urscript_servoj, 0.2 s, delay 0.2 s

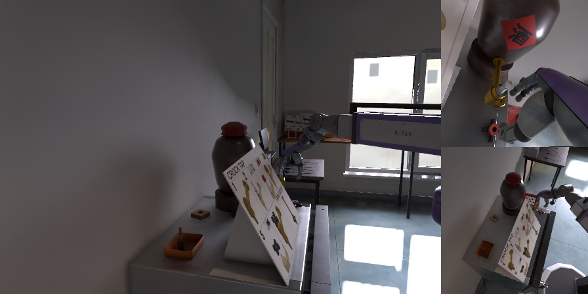R joints 54 90 43 14 -56 -23, 456 -476 1011, 1 1 -100, 81 -58 0, 50, tips 15 13 122, 24 79 123, 6 77 123, -8 31 78, -19 32 70. Torso joints 711. Base. Camera 594 729 1324, 10 -98 -16, -99 -10 -2
servoj([0.9497, 1.5726, 0.043, 0.2529, -0.9709, -0.4014])
rq_move(119)
set_thumb([0.015, 0.013, 0.122])
set_index([0.024, 0.079, 0.123])
set_middle([0.006, 0.077, 0.123])
set_ring([-0.008, 0.031, 0.078])
set_little([-0.019, 0.032, 0.070])
set_torso([0.711])
set_base([0.000, 0.000, 0.0000])

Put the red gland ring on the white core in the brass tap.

servoj([0.9246, 1.4813, 0.030, 0.0044, -0.8272, -0.0076])
rq_move(152)
set_thumb([0.015, 0.020, 0.122])
set_index([0.024, 0.071, 0.123])
set_middle([0.006, 0.073, 0.123])
set_ring([-0.008, 0.031, 0.077])
set_little([-0.018, 0.032, 0.070])
